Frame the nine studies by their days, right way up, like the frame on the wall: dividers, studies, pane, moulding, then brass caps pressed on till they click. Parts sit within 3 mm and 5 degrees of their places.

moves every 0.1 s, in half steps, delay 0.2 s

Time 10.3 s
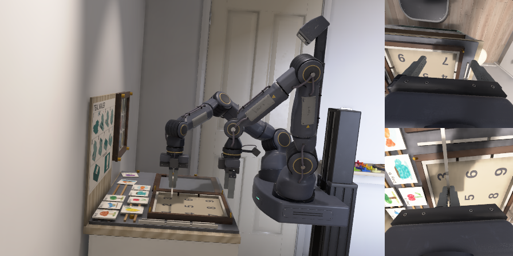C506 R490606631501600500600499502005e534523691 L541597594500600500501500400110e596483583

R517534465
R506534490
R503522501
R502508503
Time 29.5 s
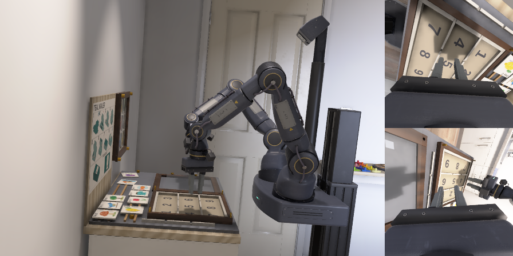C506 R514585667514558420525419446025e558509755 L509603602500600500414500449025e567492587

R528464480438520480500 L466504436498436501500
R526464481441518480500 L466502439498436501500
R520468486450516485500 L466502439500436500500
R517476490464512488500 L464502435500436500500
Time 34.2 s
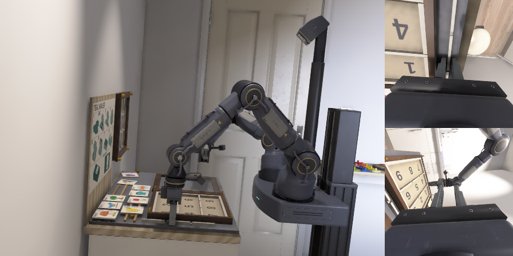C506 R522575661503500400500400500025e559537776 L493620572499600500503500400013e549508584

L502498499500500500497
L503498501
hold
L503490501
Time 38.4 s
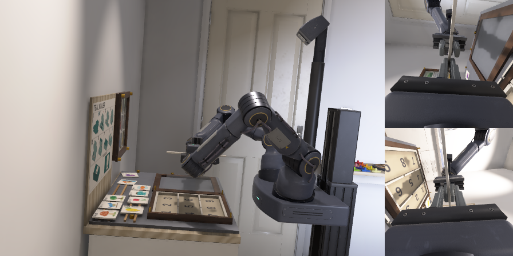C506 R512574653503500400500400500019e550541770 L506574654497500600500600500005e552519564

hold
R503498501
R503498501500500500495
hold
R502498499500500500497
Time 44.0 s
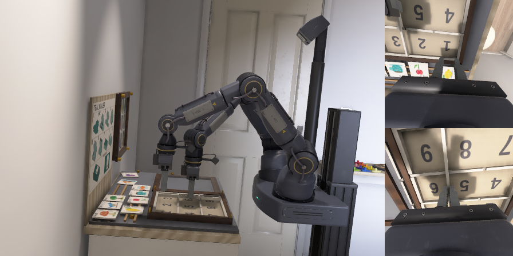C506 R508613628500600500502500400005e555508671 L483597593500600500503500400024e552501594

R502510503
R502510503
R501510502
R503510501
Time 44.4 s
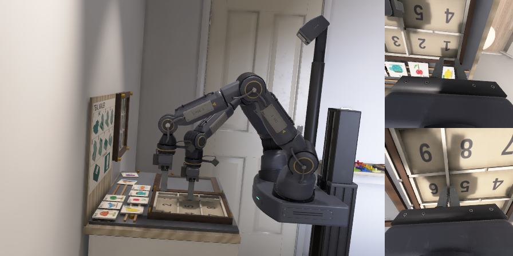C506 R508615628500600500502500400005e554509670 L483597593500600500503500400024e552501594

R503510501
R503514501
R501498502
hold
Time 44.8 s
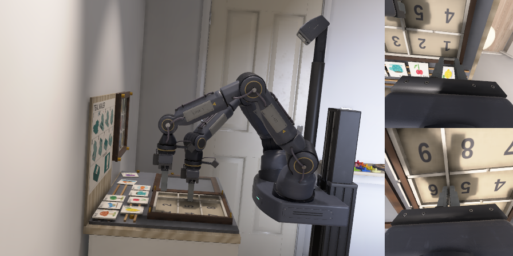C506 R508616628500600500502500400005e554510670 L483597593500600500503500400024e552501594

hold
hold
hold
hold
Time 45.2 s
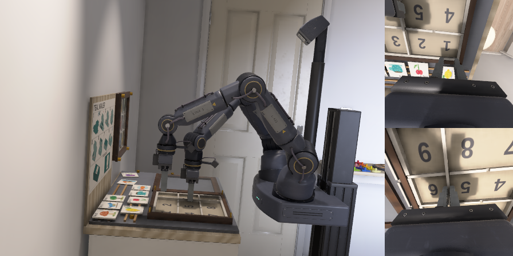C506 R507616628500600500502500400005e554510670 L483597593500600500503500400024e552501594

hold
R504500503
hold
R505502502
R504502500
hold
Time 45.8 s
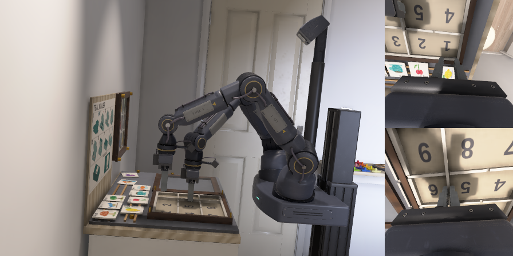C506 R508616628500600500502500400005e554510670 L483597593500600500503500400024e552501594

R504502500
R505502502
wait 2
R505504502
R505508502
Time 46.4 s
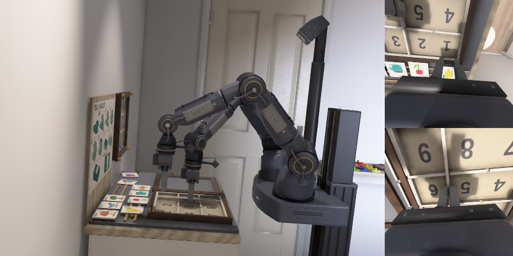C506 R508616628500600500502500400005e554510670 L483597593500600500503500400024e552501594

R505512502
R501498502
R504498503
hold
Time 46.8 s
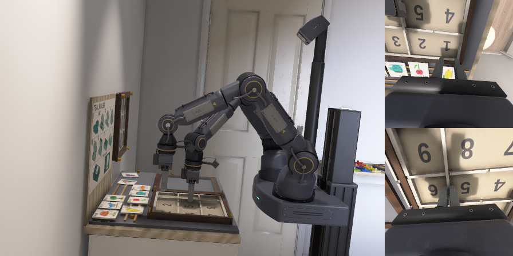C506 R508616628499600500502500400006e554510670 L483597593500600500503500400024e552501594

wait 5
R504500503
hold
R502502499
hold
R499502498
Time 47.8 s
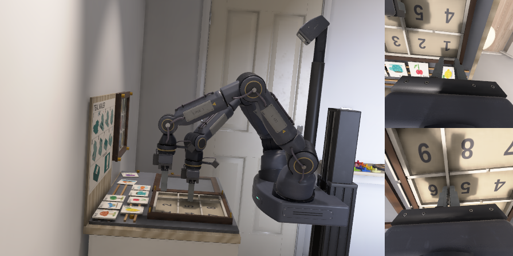C506 R508616628500600500502500400005e554510670 L483597593500600500503500400024e552501594

R498502501
R498500505
R498498505
R499498503
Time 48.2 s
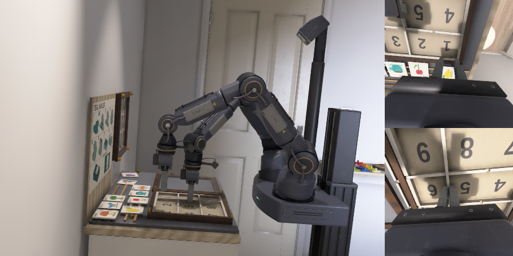C506 R507617628500600500502500400005e554510670 L483597593500600500503500400024e552501594

R498502501
R498506501
R499508503
R499506503
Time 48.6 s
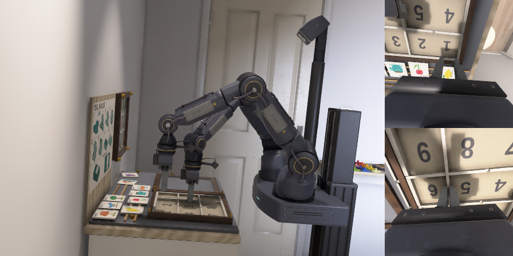C506 R507617628500600500502500400006e554511669 L483597593500600500503500400024e552501594

hold
hold
R501498502
hold
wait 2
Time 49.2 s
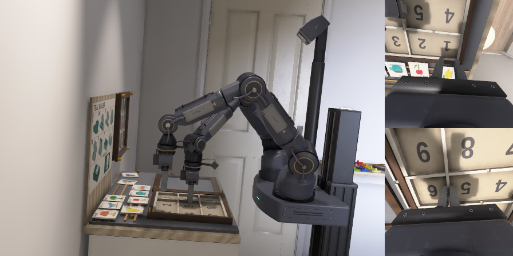C506 R507618628500600500502500400005e553511670 L483597593500600500503500400024e552501594

hold
hold
hold
hold
R501498502500500500511
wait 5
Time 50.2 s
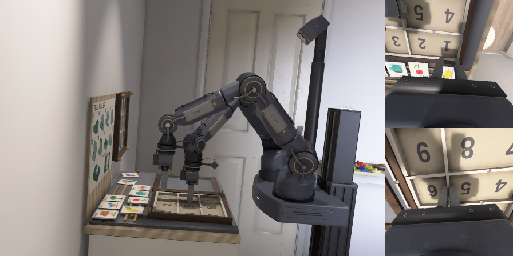C506 R507617628500600500502500400014e553511670 L483597593500600500503500400024e552501594

hold
R503494501
R501488502
R501480506
R503476510
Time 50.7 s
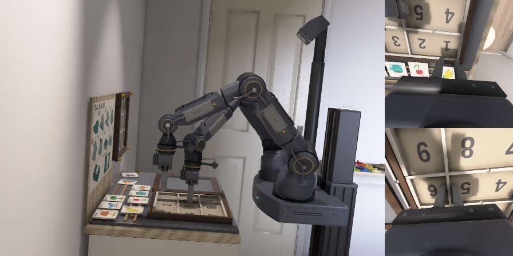C506 R507617628500600500502500400016e553511670 L483597593500600500503500400024e552501594

R505482509
R503490505
hold
R501498502500500500494
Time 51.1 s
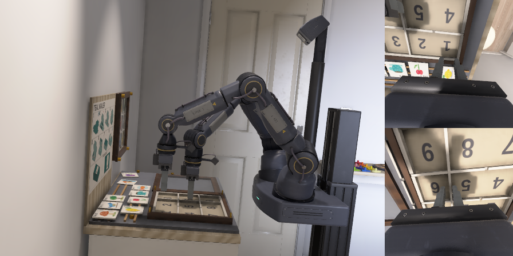C506 R507613629500600500502500400016e555508671 L483597593500600500503500400024e552501594

hold
R503500501500500500494
hold
R503498501498500501496
hold
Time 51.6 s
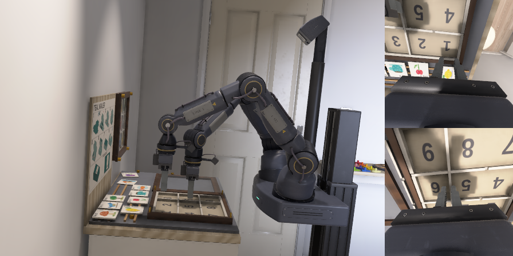C506 R507613629500600500502500400010e555508671 L483597593500600500503500400024e552501594

R502498503500500500497
hold
hold
hold
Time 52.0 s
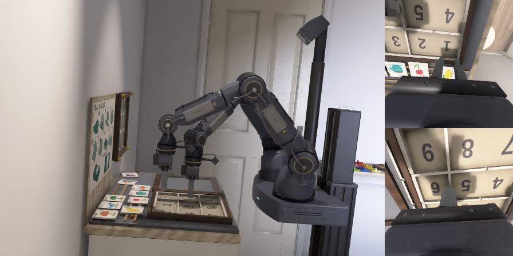C506 R507613629500600500502500400000e555508671 L483597593500600500503500400024e552501594

R503500501
R503504501
R503508501
R501508502
R501508502
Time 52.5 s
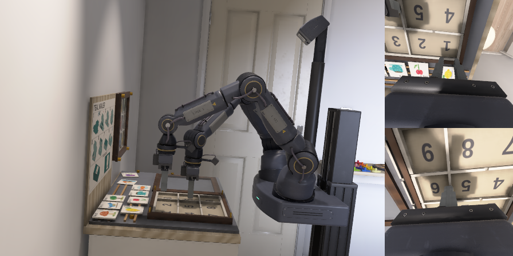C506 R508614629500600500502500400000e554509671 L483597593500600500503500400024e552501594

R501508502
R502508503
R501498502
hold
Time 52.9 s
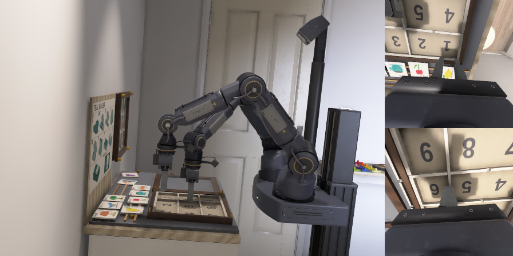C506 R507616629500600500502500400000e554509671 L483597593500600500503500400024e552501594

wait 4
R504496503
R504484503
R501468502
R501454502
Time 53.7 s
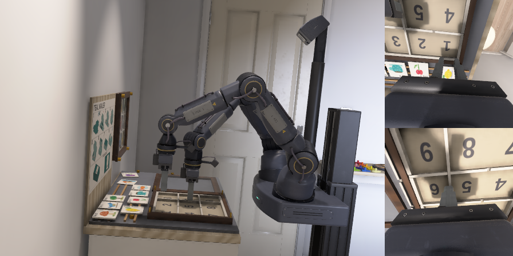C506 R508615629500600500502500400000e554509671 L483597593500600500503500400024e552501594

R500452509500500500514
R494458531
R487466558500502500500
R477482582
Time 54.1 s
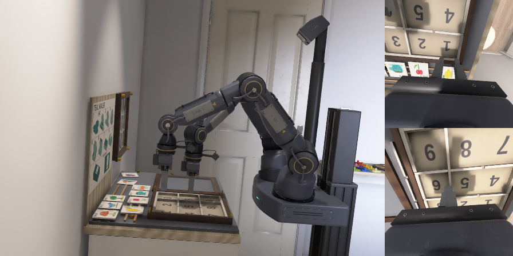C506 R507607630500600500502500400000e556504675 L483597593500600500503500400024e552501594

R474496593500502500500
R474502597500502500500
R477506593500502500500
R482522570
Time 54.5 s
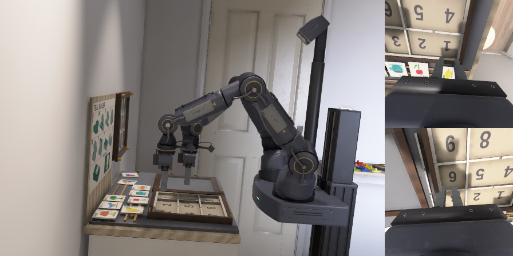C506 R502604646500600500501500400014e555500686 L483597593500600500503500400024e552501594

R491540542
R496544518
R501538506
R503520501
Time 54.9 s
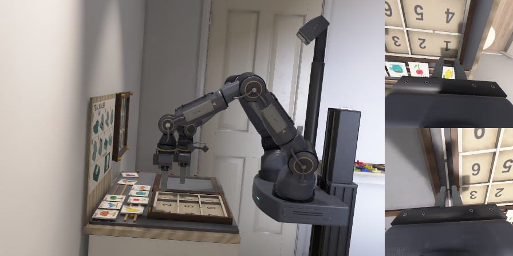C506 R498608659500600500500500400014e552501690 L483597593500600500503500400024e552501594

hold
hold
R499510498500502500500
R497522499
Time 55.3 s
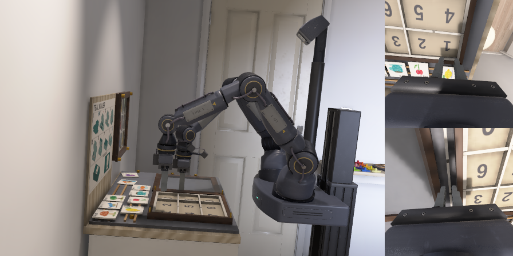C506 R498614659500600500500500400014e550503689 L483597593500600500503500400024e552501594

R498526501
R501520502
R502514499
R503514501
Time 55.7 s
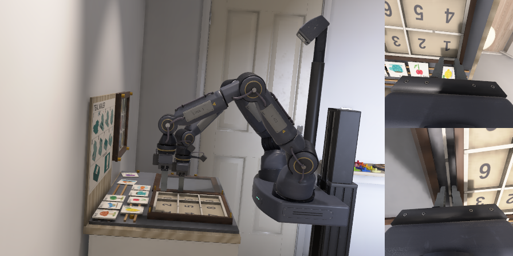C506 R498618659500600500499500400014e548506688 L483597593500600500503500400024e552501594

R503508501
hold
hold
R503498501498500501495
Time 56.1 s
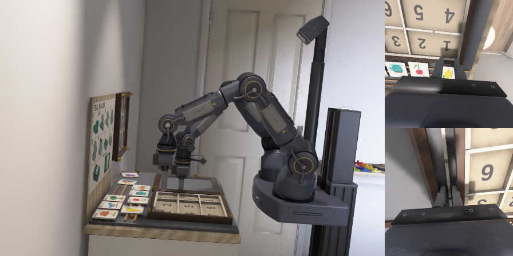C506 R498620659500600500499500400014e547507687 L483597593500600500503500400024e552501594

hold
R501500502500500500495
R501500502501500502497
hold
hold
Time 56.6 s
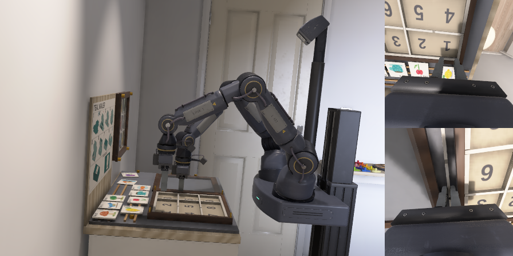C506 R498620659500600500499500400008e547507687 L483597593500600500503500400024e552501594

hold
hold
R501496502 L505498504503500501500
R501482502500500500497 L513494518512500500500
R503466501500500500504 L526488534525500500500
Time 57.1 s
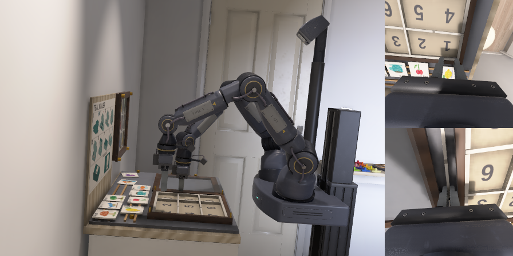C506 R498620659499600500499500400006e547507687 L483597593500600500503500400024e552501594

R502454499 L539480554542500502500
R503446501 L553476569556500501500
R503432501493500499500 L555474577560500501500
R503422498484500500500 L557472581563500501500
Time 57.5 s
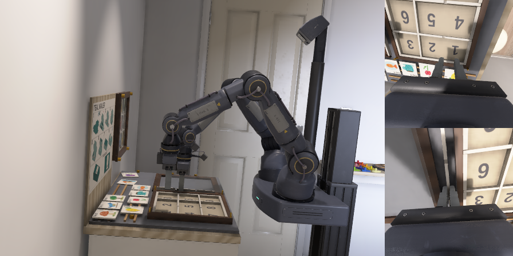C506 R498615659499600500499500400005e549504688 L487596600500598517503517402024e556499589

R506432494467500498500 L557468581564500500500
R511454491449500499500 L557466578564502500500
R512464489437500499500 L557466578564502500500
R514464488434500501500 L557466578564500500500
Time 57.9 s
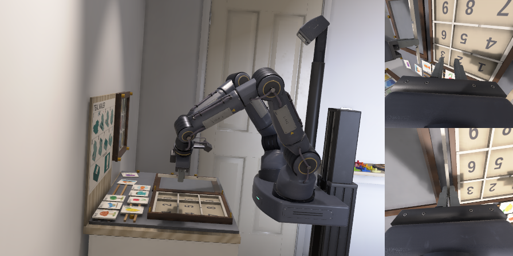C506 R499601658500599488499488401005e554497698 L498590616498582557502557418024e564497578

R514462488434498501500 L558466575564500500500
R514460488432498502500 L559464572564500500500
R512460489431500500500 L558462571564502500500
R513460490434500501500 L554464564560500501500
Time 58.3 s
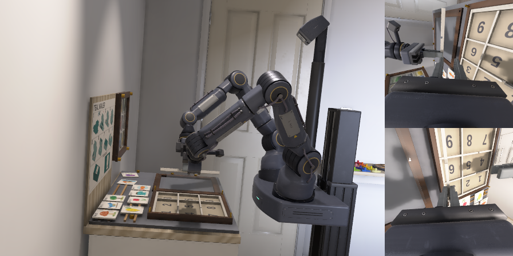C506 R501593655500585447499447415005e553497722 L510583631498549587501587451024e567501568

R512458493434500501500 L545470551548500500500
R513456495434498501500 L534478536535500501500
R514454497431498500500 L521486520521500500500
R514456497436498500500
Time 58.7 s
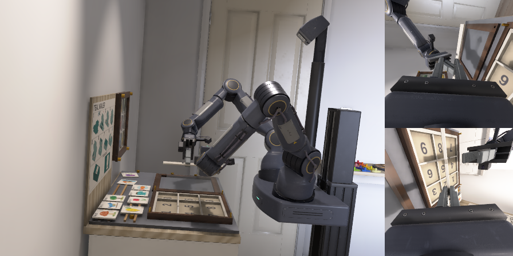C506 R503584653501545411499411455005e550513750 L521576645498506600500600494024e563512559

R512462500445500501500e485586552
R509472500462500501500e489562529
R506486499479500500500
hold
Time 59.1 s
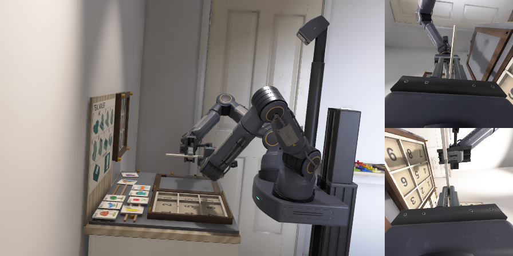C506 R505576653501509400499400491005e547527760 L522575647498500600500600500024e562513558

hold
hold
hold
L502500499
R503500498 L501500497
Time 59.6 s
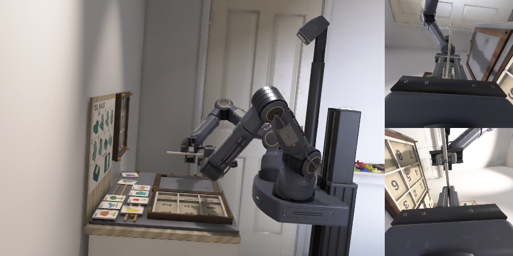C506 R506575653501500400499400500005e546532762 L522575647498500600500600500024e562513558

hold
hold
hold
L465498515500502500500
L432496529500504500500
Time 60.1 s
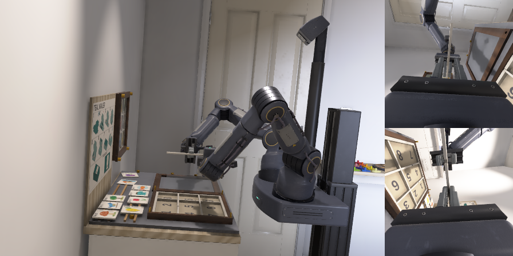C506 R506575652501500400499400500005e546532762 L522575647498500600500600500024e562513558

L444498536
L479498532
L502498520
hold
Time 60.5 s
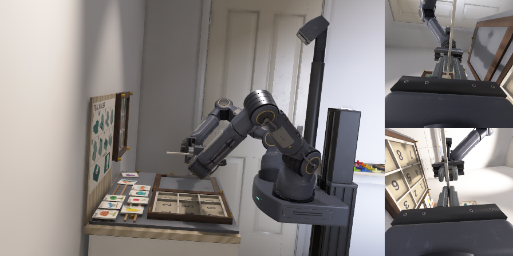C506 R506575652501500400499400500005e546532762 L512575652500500600500600500024e555517562

hold
hold
L502498499500500500494
hold
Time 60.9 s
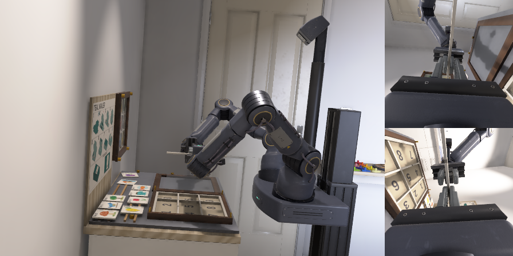C506 R506575652501500400499400500005e546532762 L512575653500500600500600500024e555517562

L503498501500500500494
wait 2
L502498499501500502494
hold
L502500499500500500494
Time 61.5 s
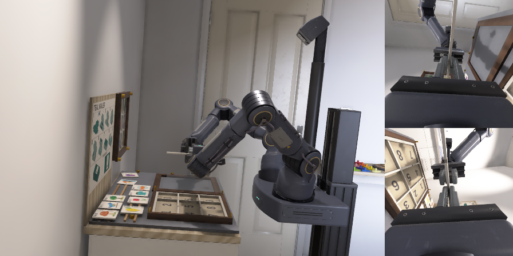C506 R506575652501500400499400500005e546532762 L512575653499500600500600500018e555517562

hold
L503498501500500500495
hold
L503498501500500500497
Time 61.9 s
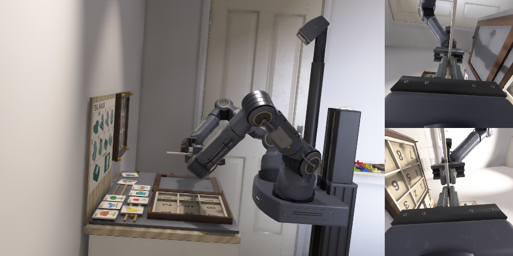C506 R506575652501500400499400500005e546532762 L512575653499500600500600500006e555517562

hold
hold
L501498502500500500504
hold
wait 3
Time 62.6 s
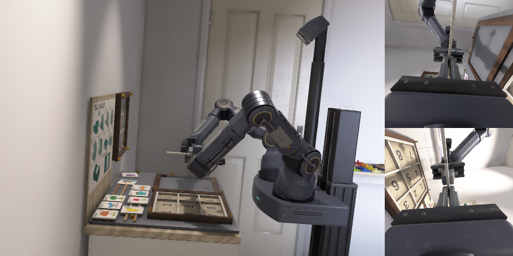C506 R506575652501499400499400500005e546532762 L512575653499500600500600500005e555517562

hold
R502500499500500500519
hold
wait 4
R502498512
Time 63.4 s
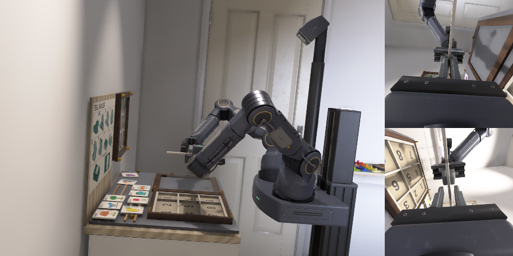C506 R506575652501499400499400501024e546532762 L512575654499500600500600500005e555517562

R502498533
R503498563 L503504494494500501500
R501500591 L502512483482500501500
R501500584 L498524469465500499500
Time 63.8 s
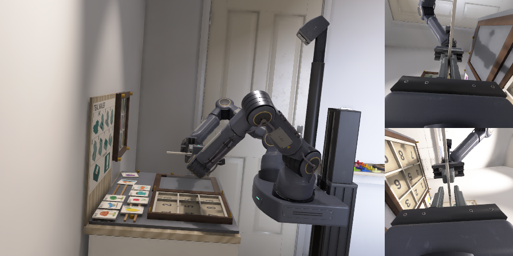C506 R506575657501500400499400500024e548532763 L512575653499501600500600499005e555517562

R501500547 L494536453447500500500
L495544443438500500500
L495546438436500501500
L493544435436500501500
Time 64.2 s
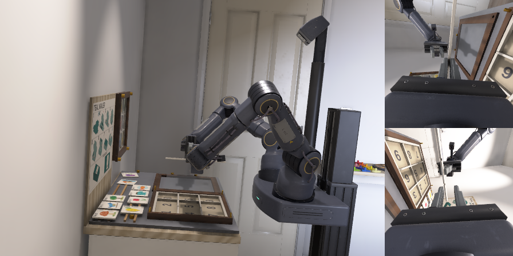C506 R506575670501499400499400501024e554529768 L511581646500529596501596471005e560509565

L495542434436500500500
L497544433436500500500
L496542431434500501500
L493538430436500501500
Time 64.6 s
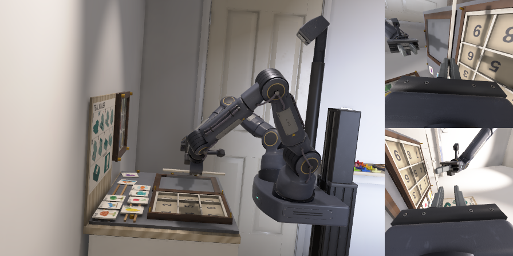C506 R506575670501499400499400501024e554529768 L510591631500572569501569428005e567496576

L495538430436500500500
L495538430436500500500
L495536430436500500500
L497538437445500501500
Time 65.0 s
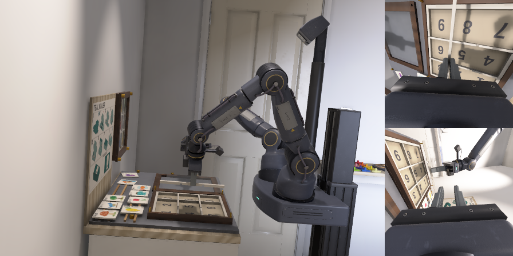C506 R506575670501499400499400501024e554529768 L509600616500595531502531405005e567492587

L499548457462500501500
L502552476477500499500
L503544489
L503528498
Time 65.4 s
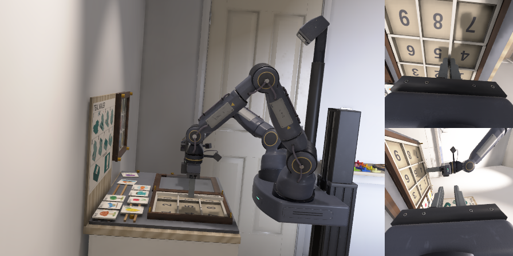C506 R506575670501499400499400501024e554529768 L508608607500600503502503400005e563492595

L503514498
hold
hold
hold
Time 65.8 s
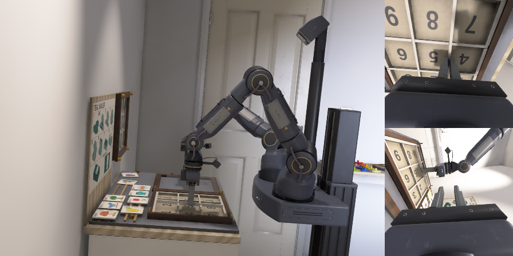C506 R506575670501499400499400501024e554529768 L508613606501600500502500400005e559495598

L501500502
L501504502498500501500
L503506501
L502508499
L502510499
L502512499
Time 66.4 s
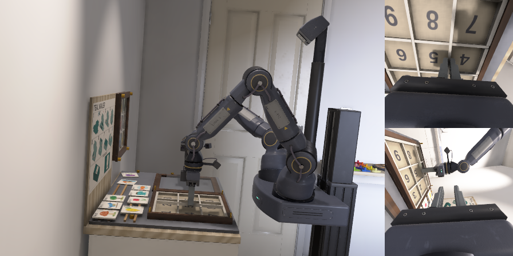C506 R506575670501499400499400501024e554529768 L508614606500600500502500400005e558495599

L503512501
L503510501
L503512501
L503514501
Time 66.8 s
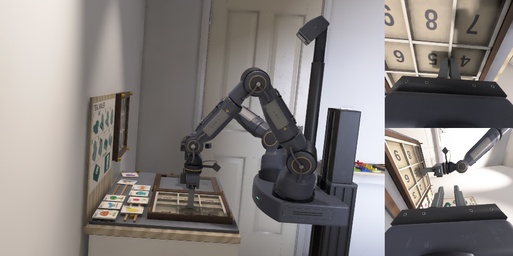C506 R506575670501499400499400501024e554529768 L508616606500600500502500400006e556496599

L502498499
hold
hold
hold
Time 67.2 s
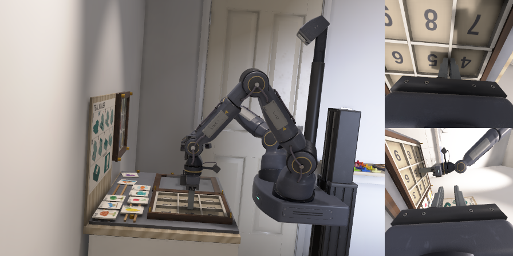C506 R506575670501499400499400501024e554529768 L508617606500600500502500400006e556497599

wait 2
L503498501
L504500503
L503500501
L503500498
L503500496
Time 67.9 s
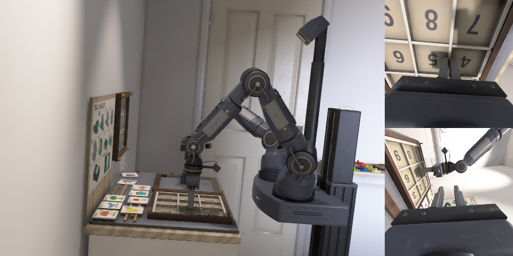C506 R506575670501499400499400501024e554529768 L508617607500600500502500400005e556496599

hold
L504500500
L505500502
hold
